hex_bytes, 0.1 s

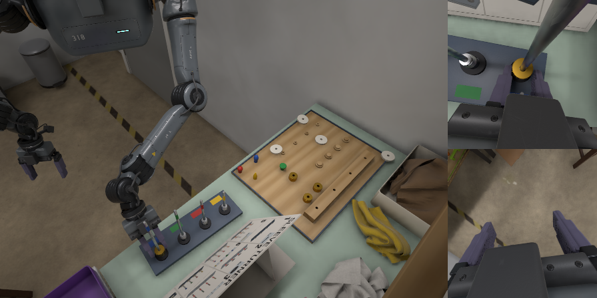R -626 802 558, 2 97 -25, -100 0 -7, 94. L -219 839 311, 38 78 -49, -79 1 -61, 34. Base. Camera 1632, -2 77 64, 100 2 0

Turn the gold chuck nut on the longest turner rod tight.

80080080080080080000083E7F98338147F77E1A80800800800
